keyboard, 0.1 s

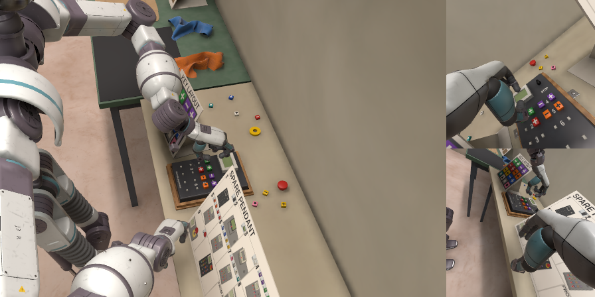R -136 1216 699, 3 100 6, 37 -6 93, 70, tips 21 13 153, 30 103 155, 6 104 155. L -10 1213 1056, 12 99 7, -98 12 -13, 13, tips 24 -34 134, 26 -81 135, 8 -55 93. Base. Camera 2094, 1 74 67, 100 -1 0

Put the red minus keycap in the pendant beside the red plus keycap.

L> d12 r5 w21 i1 e4 j1 x1
